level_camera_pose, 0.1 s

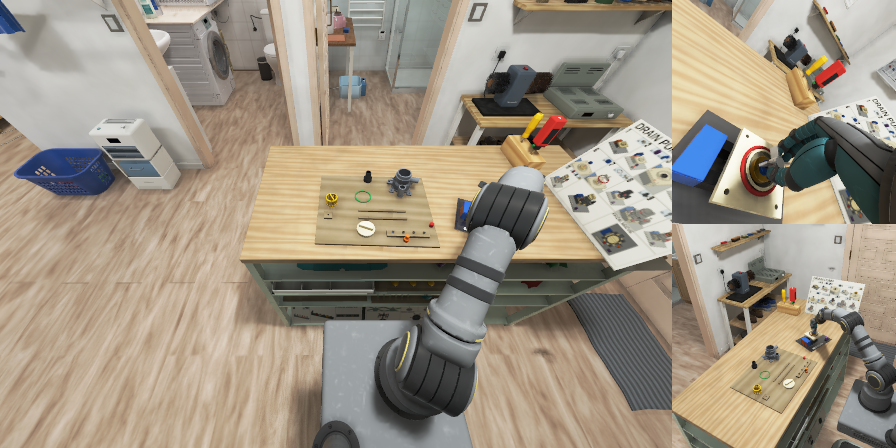R 536 578 520, 8 100 1, 66 -6 75, 12, tips 12 27 104, 19 51 105, 5 52 105. Base. Head 0 53. Camera 678, 0 80 60, 100 0 0
R634645380508600501566494575012t500500500i500500500m500500500 B500500500 E500500

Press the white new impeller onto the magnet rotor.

R634643380508600501566494575000t501515495i500494498m500493497 E501500
